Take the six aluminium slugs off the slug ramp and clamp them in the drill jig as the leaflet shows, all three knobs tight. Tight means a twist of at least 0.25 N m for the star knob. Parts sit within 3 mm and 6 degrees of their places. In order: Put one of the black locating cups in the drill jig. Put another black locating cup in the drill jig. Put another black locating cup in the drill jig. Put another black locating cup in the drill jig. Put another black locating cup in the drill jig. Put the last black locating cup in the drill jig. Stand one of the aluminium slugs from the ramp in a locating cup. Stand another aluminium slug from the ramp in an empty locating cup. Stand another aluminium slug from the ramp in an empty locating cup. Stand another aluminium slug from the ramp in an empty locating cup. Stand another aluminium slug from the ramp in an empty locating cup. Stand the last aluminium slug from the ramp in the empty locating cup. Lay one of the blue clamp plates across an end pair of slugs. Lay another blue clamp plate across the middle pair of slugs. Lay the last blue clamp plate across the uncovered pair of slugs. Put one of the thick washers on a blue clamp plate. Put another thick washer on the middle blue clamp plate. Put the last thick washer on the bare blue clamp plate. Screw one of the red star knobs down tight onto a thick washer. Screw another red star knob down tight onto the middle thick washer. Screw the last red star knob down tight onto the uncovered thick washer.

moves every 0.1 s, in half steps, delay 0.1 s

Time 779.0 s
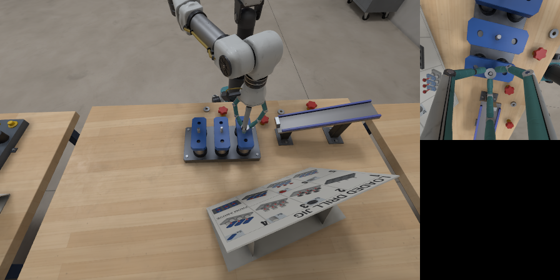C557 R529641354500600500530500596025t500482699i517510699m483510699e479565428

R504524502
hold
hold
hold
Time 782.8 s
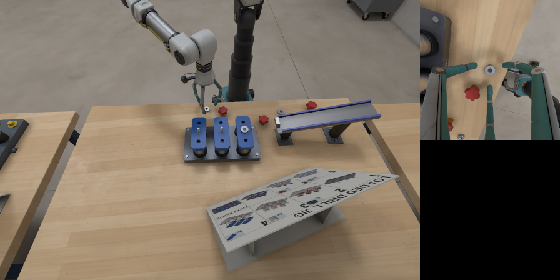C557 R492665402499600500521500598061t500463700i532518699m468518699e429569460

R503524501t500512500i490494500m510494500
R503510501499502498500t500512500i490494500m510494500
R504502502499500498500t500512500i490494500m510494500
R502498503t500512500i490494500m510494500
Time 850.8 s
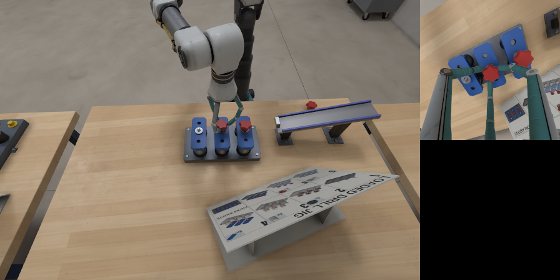C557 R507636354500600501559501420040t500476699i524515699m477514699e464562433

R507494500500472500500t500499500i501500500m499500500
R507494500498448501500t500499500i501501500m499501500
R505496501498410501500t500499500i502501500m500502500
R504496502498376501500t500499500i503501500m499502500
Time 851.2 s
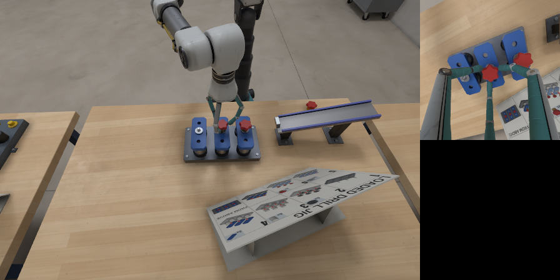C557 R508636354500600501572501430045t500472699i525515699m474515699e465562432

R500496504500354500500t500496500i504502500m496503500
R499496503500344500500t500495500
R500496504500340500500m498501500
R500496504500340500500
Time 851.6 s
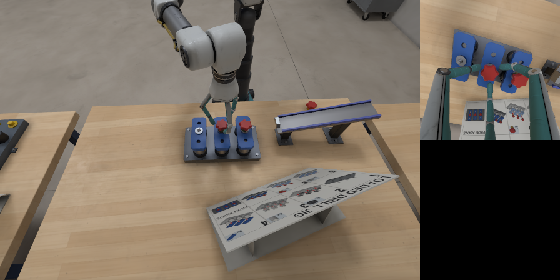C557 R508636354499600500600501498054t500467699i529517699m471518699e465562432

R500496504500340500500
R499496503500340500500
R501496502500338500500
R501498502500338500500
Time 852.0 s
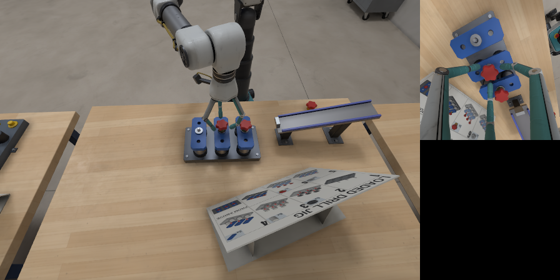C557 R508636354500600500566500575055t500467699i529517699m471517699e464561432

R502498503500338500500
R502498503500338500500
R502496503500340500500
R502496503500340500500
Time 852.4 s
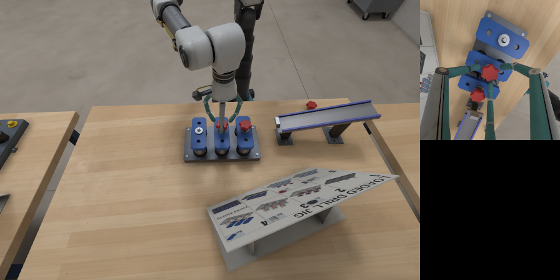C557 R507636354500600500485500599055t500467699i529517699m471517699e464561432

R502496503499340498500
R502498503499338498500
R502498503499338498500
R502498503500338500500
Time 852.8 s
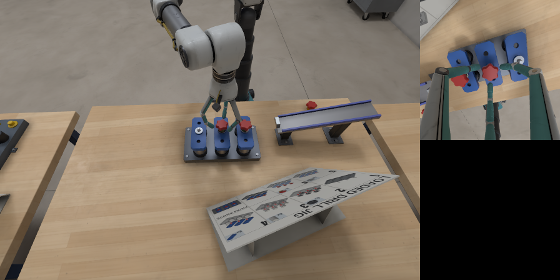C557 R507636354500600500415500553055t500467699i529517699m471517699e464561432

R502496503500338500500
R499496503500340500500
R500496504500340500500
R500496504500340500500
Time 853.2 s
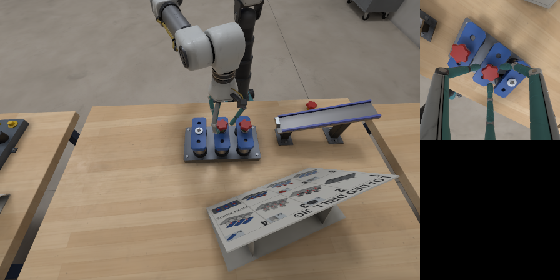C557 R507636354500600500405500470055t500467699i529517699m471517699e464561432

R500496504500338500500
R502496503500338500500
R500496504500338500500
R500496504500346500500
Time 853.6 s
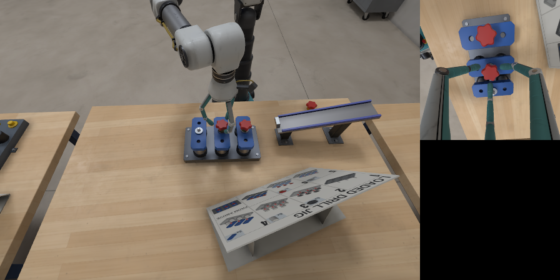C557 R507635354500600501461501408055t500467699i529517699m471517699e464561432

R500498504500388500500
R501498502500434500500
hold
hold
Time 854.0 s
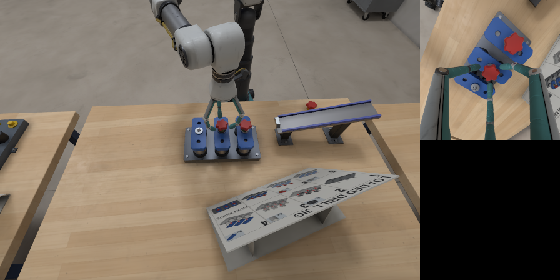C557 R507635354500600500517500401055t500467699i529517699m471517699e464561433

R502496503
hold
R502496503500504500500t500502500i499499500m501498500
R502496503500516500500t500508500i494496500m506496500
